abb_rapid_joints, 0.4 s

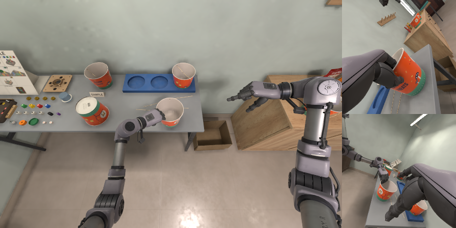R joints 35 40 93 104 -96 -43, 523 -294 1126, -1 48 -88, 28 84 46, 71, tips 15 -12 123, 26 105 125, 5 43 74, -11 40 67, -27 37 60. L joints 12 2 84 -124 60 101, 550 60 907, 39 -24 -89, -40 82 -40, 0, tips 14 -40 124, 21 -58 125, 5 -51 126, -11 -52 121, -31 -59 109. Torso joints 502. Base. Head 0 62. Camera 224 0 1596, 47 0 -88, 0 -100 0
T_ROB_R: MoveAbsJ [34.6,39.8,93.0,104.1,-95.6,-42.8], vmax, fine, tool0;
T_ROB_R: g_MoveTo 71.0;
T_ROB_R: Set_thumb [15.1,-12.0,123.1];
T_ROB_R: Set_index [25.8,104.5,124.8];
T_ROB_R: Set_middle [5.0,43.4,74.2];
T_ROB_R: Set_ring [-11.3,40.4,66.6];
T_ROB_R: Set_little [-27.0,37.4,59.7];
T_ROB_L: MoveAbsJ [11.6,2.2,83.6,-124.4,59.6,100.6], vmax, fine, tool0;
T_ROB_L: g_MoveTo 0.0;
T_ROB_L: Set_thumb [14.2,-40.2,124.1];
T_ROB_L: Set_index [21.4,-57.6,124.6];
T_ROB_L: Set_middle [5.0,-51.3,126.0];
T_ROB_L: Set_ring [-11.2,-52.1,121.5];
T_ROB_L: Set_little [-30.5,-58.7,109.0];
Set_torso [502.0];
Set_base [0.0,0.0,0.0];
Set_head [0.1,62.1];

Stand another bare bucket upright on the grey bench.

T_ROB_R: g_MoveTo 71.2;
T_ROB_R: Set_thumb [15.0,-11.9,123.2];
T_ROB_R: Set_index [25.6,104.5,124.8];
T_ROB_R: Set_middle [5.0,43.9,74.3];
T_ROB_R: Set_ring [-11.2,39.7,67.3];
T_ROB_R: Set_little [-26.9,37.5,60.0];
T_ROB_L: MoveAbsJ [11.5,2.2,83.5,-124.3,59.5,100.4], vmax, fine, tool0;
T_ROB_L: Set_thumb [15.2,-43.2,123.1];
T_ROB_L: Set_index [21.4,-56.3,124.5];
T_ROB_L: Set_middle [5.0,-48.3,125.0];
T_ROB_L: Set_ring [-10.8,-52.2,121.9];
T_ROB_L: Set_little [-30.5,-59.7,109.0];
